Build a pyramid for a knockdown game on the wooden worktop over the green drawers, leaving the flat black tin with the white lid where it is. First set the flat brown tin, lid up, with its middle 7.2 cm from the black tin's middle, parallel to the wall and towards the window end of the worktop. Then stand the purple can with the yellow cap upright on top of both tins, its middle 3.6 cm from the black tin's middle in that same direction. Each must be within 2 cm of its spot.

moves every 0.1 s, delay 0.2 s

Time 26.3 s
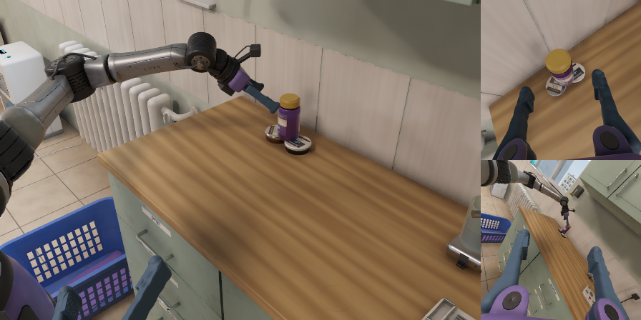C534 R462598333506507600591459497100e428659243 L511633511572566522530500404100e393615502

L493493498
L496495498
hold
L499499500
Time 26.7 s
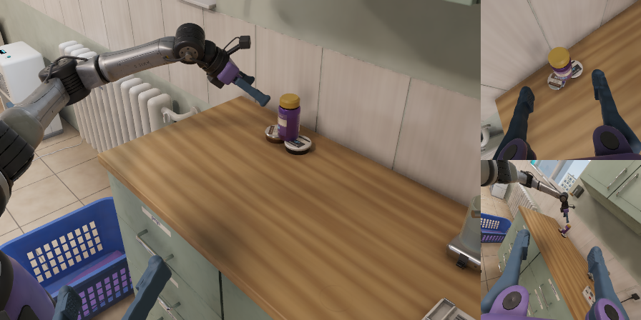C534 R462598333506507600591459497100e428659243 L507629510571567522530500404100e391616502

hold
hold
hold
hold
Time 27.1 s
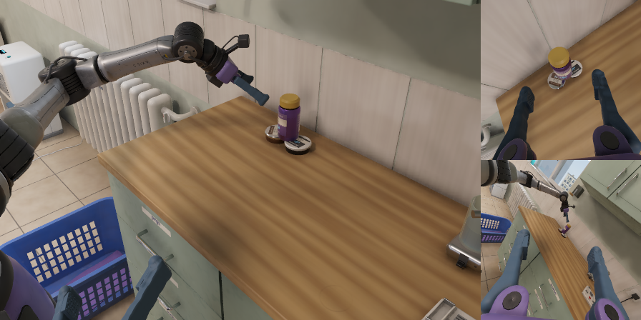C534 R462598333506507600591459497100e428659243 L506629510571567522530500404100e391616502

hold
hold
hold
hold
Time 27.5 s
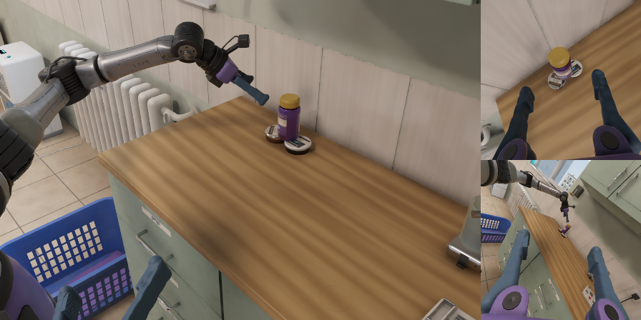C534 R462598333506507600591459497100e428659243 L507629510571567522530500404100e391616502

done
